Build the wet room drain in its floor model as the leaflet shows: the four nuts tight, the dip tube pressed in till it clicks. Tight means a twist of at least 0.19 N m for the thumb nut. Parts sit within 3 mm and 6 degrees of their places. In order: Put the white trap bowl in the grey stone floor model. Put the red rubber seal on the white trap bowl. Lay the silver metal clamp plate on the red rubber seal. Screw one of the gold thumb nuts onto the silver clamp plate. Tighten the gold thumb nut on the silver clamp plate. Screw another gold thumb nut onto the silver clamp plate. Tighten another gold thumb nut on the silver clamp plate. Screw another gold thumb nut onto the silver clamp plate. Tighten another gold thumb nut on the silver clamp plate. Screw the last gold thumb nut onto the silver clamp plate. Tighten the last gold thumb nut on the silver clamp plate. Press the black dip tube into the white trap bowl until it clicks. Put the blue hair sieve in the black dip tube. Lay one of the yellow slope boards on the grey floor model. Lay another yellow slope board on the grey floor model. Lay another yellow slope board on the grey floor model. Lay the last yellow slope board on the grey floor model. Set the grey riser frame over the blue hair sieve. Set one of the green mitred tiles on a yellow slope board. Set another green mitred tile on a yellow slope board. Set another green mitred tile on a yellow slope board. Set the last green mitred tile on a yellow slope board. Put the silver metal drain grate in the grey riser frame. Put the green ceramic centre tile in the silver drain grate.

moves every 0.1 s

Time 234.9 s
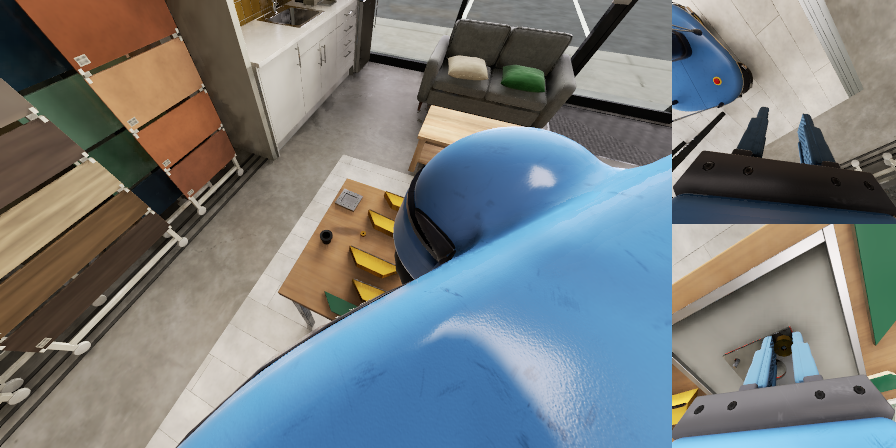C557 R650697359500600500577500436024e585629313 L390710155500600500405500468040e452656206

hold
hold
R500504500500496500500
R500504500500479500500
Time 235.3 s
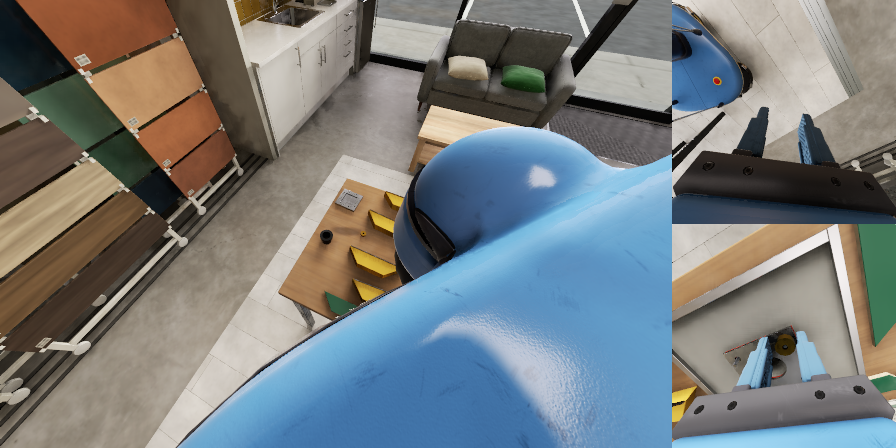C557 R650697359500600500581500441034e585629314 L390710155500600500405500468040e452656206

R501504500500460500500
R500504500500452500500
R500503500500451500500
R500503500500451500500
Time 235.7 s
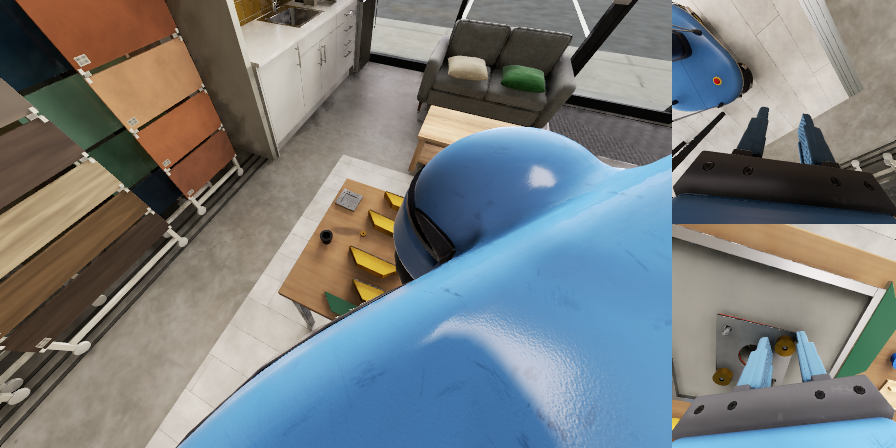C557 R650697359500600500600500510034e585629314 L390710155500600500405500468040e452656206

R500503500500451500500
R500504500500450500500
R500504500500450501500
R500504500500451501500
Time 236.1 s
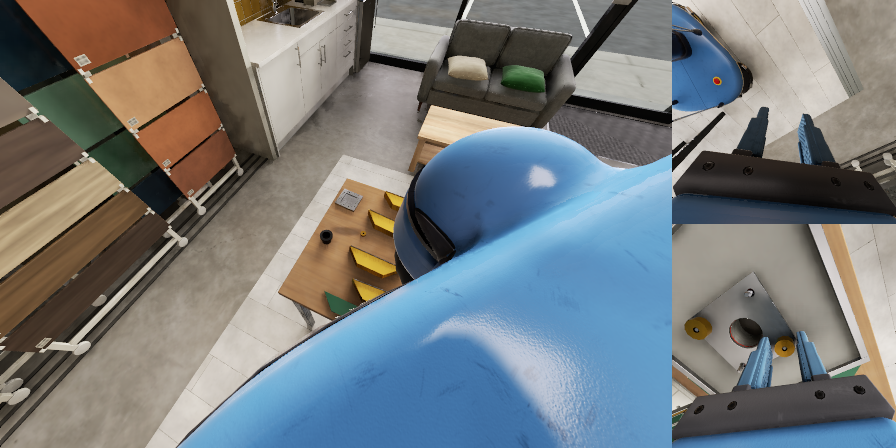C557 R650697360499600500565500576034e585629314 L390710155500600500405500468040e452656206

R500504500500451500500
R499504500500451500500
R499503500500451500500
R500504500501451500500
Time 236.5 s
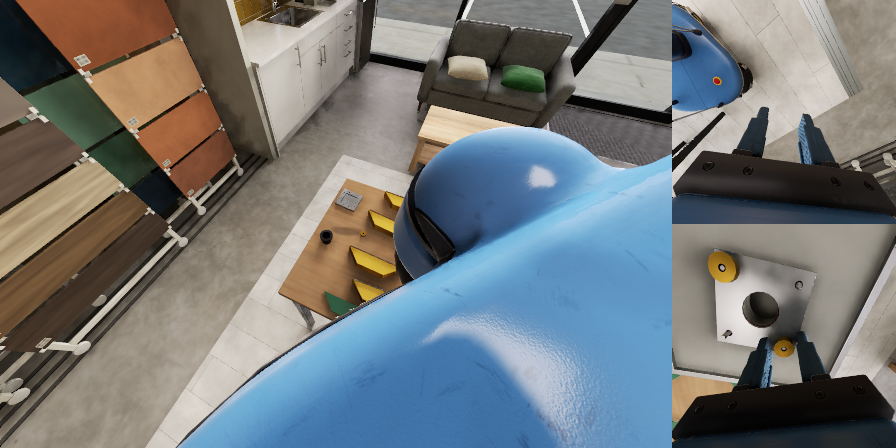C557 R650697359499600500495500600034e585629314 L390710155500600500405500468040e452656206

R500504500500451500500
R500504499500451500500
R500504500500450500500
R500504500500450500500
